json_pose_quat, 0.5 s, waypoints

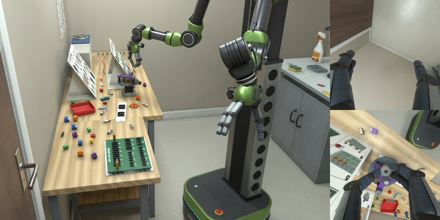R 377 -616 992, -3 6 -100, -35 93 7, 17, tips 0 -17 145, 12 17 147, -12 17 146. L 532 685 1182, 33 34 -88, -94 6 -33, 126, tips 0 75 145, 12 -74 147, -12 -74 147. Base. Camera 1099 1331 1654, -39 -81 -43, -90 43 1
{"right": {"position": [0.377, -0.616, 0.992], "rotation": [0.007, 0.179, -0.983, -0.034], "gripper": 0.017, "thumb": [0.000, -0.017, 0.145], "index": [0.012, 0.017, 0.147], "middle": [-0.012, 0.017, 0.146]}, "left": {"position": [0.532, 0.685, 1.182], "rotation": [0.248, -0.684, 0.686, 0.004], "gripper": 0.126, "thumb": [0.000, 0.075, 0.145], "index": [0.012, -0.074, 0.147], "middle": [-0.012, -0.074, 0.147]}, "base": [0.000, 0.000, 0.000]}

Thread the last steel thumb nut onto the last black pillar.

{"right": {"position": [0.398, -0.634, 0.979], "rotation": [0.006, 0.178, -0.983, -0.032], "gripper": 0.002, "thumb": [0.000, -0.009, 0.142], "index": [0.012, 0.008, 0.145], "middle": [-0.012, 0.011, 0.144]}, "left": {"position": [0.532, 0.685, 1.181], "rotation": [0.247, -0.685, 0.686, 0.004]}}
